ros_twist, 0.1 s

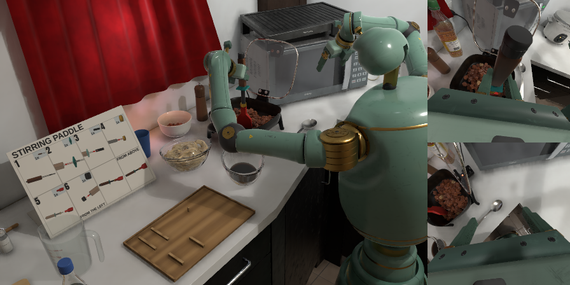R 441 -202 1194, 48 -12 -87, -26 -96 -1, 98. L 626 93 1191, 28 -77 -57, -94 -33 -1, 26. Base. Camera -498 1089 1801, 69 -51 -51, -63 -77 -8

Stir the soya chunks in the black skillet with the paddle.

right_twist: {linear: {x: 0.000, y: 0.000, z: 0.000}, angular: {x: 0.00, y: 0.00, z: 0.00}}
right_gripper: {position: 0.098}
left_twist: {linear: {x: -0.029, y: -0.050, z: -0.002}, angular: {x: -0.03, y: 0.01, z: 0.67}}
left_gripper: {position: 0.000}
cmd_vel: {linear: {x: 0.000, y: 0.000}, angular: {z: 0.00}}
